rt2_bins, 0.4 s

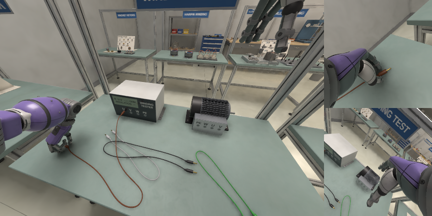R 442 -198 487, 0 0 -100, 100 0 0, 96, tips 15 -12 123, 21 106 124, 4 106 125, -13 107 122. L 442 519 19, 2 5 -100, 90 -44 0, 23, tips 15 -28 124, 24 -66 126, 7 -66 125, -10 -40 66. Base. Camera 153 4 521, 78 4 -63, 5 -100 0

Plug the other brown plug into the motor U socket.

0 128 128 128 128 128 128 0 128 128 128 128 128 128 128 128 128 128 128 128 128 128 125 128 128 128 194 128 128 128 128 128 128 127 128 128 128 128 128 128 128 128
